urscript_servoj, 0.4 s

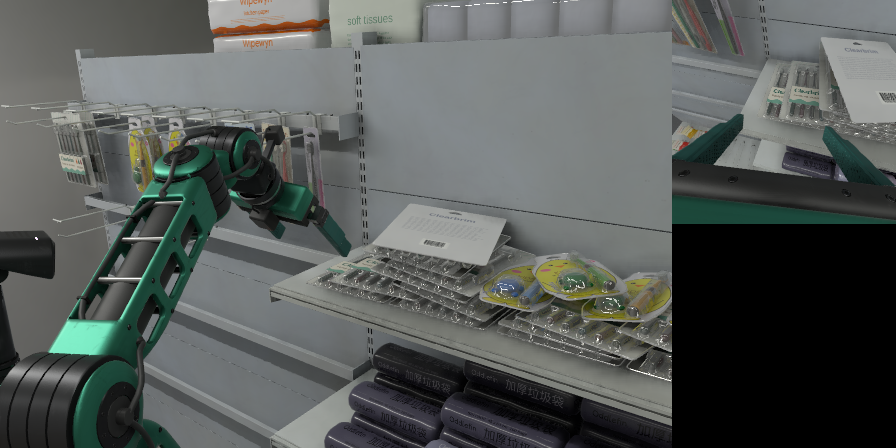R joints -21 -36 5 105 14 63 6, 570 53 130, 71 18 -69, 15 -98 -10, 128. Camera -167 -676 464, 71 64 -29, 66 -75 -6
servoj([-0.3633, -0.6264, 0.0947, 1.8388, 0.2384, 1.1034, 0.0994])
rq_move(0)

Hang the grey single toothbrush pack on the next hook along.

servoj([-0.3778, -0.7121, 0.2315, 1.9868, 0.2600, 0.7382, 0.1957])
rq_move(26)
